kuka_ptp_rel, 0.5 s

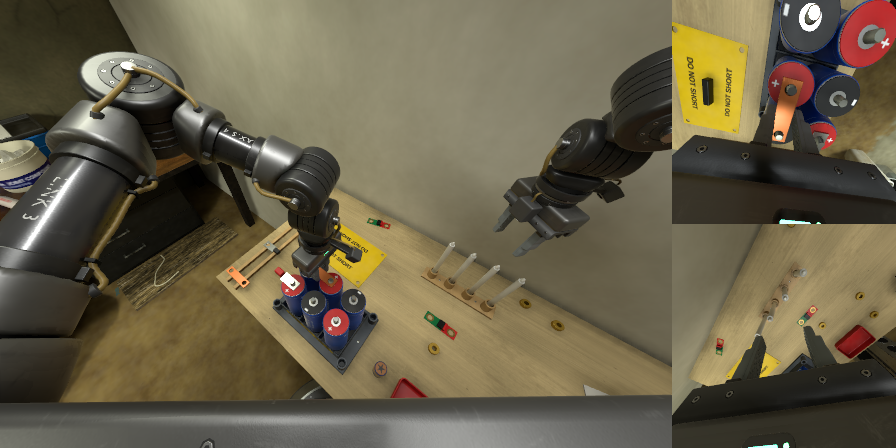R joints 132 55 -124 129 -77 19 58, 406 -371 298, 0 0 -100, -98 -18 0, 54. L joints 103 3 -110 116 -67 4 72, 401 36 175, 0 0 -100, -77 64 1, 23. Torso joints 805. Base. Camera 128 -1 677, 65 -1 -76, -1 -100 0

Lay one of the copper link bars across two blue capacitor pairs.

R: PTP_REL {A1 -0.02, A2 -0.02, A3 -0.01, A4 -0.06, A5 0.00, A6 0.01, A7 -0.04}
L: PTP_REL {A1 -0.29, A2 -0.10, A3 -0.14, A4 -0.21, A5 0.03, A6 -0.24, A7 -0.12}
L: GRIP(0.1)
